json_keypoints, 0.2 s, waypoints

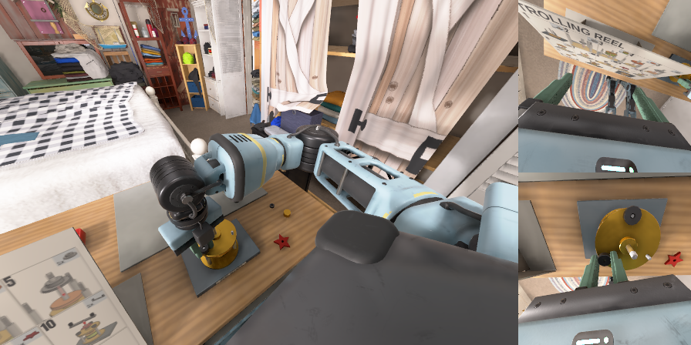R 419 -95 107, 1 0 -100, 10 -99 0, 21. L 436 283 338, 0 0 -100, 0 -100 0, 110. Base. Head -42 39. Camera 177 -56 503, 58 -52 -63, -66 -75 0
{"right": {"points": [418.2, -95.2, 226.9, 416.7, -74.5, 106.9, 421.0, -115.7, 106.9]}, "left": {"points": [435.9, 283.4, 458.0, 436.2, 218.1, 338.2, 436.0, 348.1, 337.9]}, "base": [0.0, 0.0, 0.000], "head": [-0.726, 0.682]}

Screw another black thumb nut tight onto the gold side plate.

{"right": {"points": [417.8, -95.1, 227.4, 425.5, -79.5, 107.5, 412.5, -110.6, 107.4]}, "left": {"points": [436.5, 282.7, 458.3, 436.7, 217.7, 338.3, 436.5, 347.7, 338.3]}, "base": [0.0, -0.1, 0.000], "head": [-0.732, 0.681]}
